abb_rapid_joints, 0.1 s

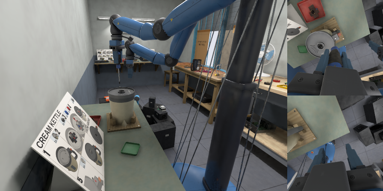R joints 29 13 99 0 -112 -21, 455 -419 245, 0 0 -100, -14 -99 0, 57. L joints -45 56 50 0 -106 15, 533 -230 380, 0 0 -100, -50 -87 0, 33. Torso joints 842. Base. Camera 480 738 507, -10 -93 -35, -99 11 1
T_ROB_R: MoveAbsJ [28.7,13.1,99.4,0.3,-112.5,-20.8], vmax, fine, tool0;
T_ROB_R: g_MoveTo 57.1;
T_ROB_L: MoveAbsJ [-44.6,55.6,50.3,0.0,-105.9,14.7], vmax, fine, tool0;
T_ROB_L: g_MoveTo 33.2;
Set_torso [842.3];
Set_base [0.0,0.0,0.0];

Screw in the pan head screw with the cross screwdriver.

T_ROB_L: MoveAbsJ [-44.5,55.5,50.0,0.0,-105.4,14.7], vmax, fine, tool0;
T_ROB_L: g_MoveTo 0.3;
